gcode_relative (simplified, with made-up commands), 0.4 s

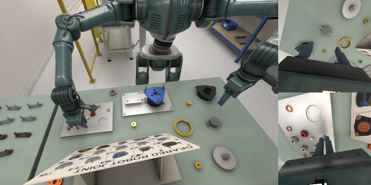R 555 -397 54, 1 0 -100, 98 21 1, 8. L 490 234 187, -1 1 -100, 50 -86 -1, 73. Base. Camera 825 -118 605, -65 -3 -76, -4 100 -1

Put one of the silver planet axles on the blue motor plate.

T1 G91 G1 X-29.3 Y57.2 Z38.7 A0.0 B0.0 C0.0 S0.1
